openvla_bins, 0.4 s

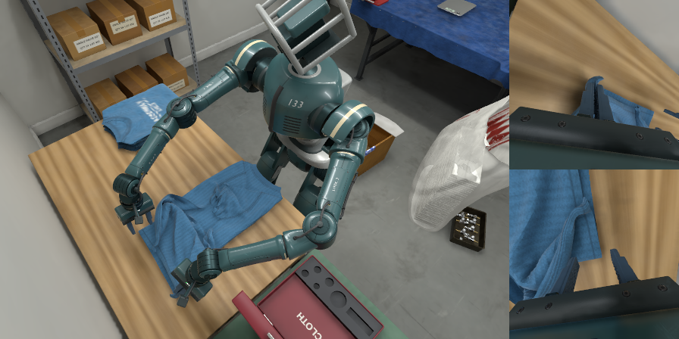R -395 196 1118, -4 71 70, -75 44 -49, 54. L -228 367 969, -53 57 63, -70 -71 7, 4. Base. Camera 1871, 0 -60 -80

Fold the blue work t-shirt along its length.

132 138 146 133 131 126 125 128 128 128 128 128 128 15 128 128 128
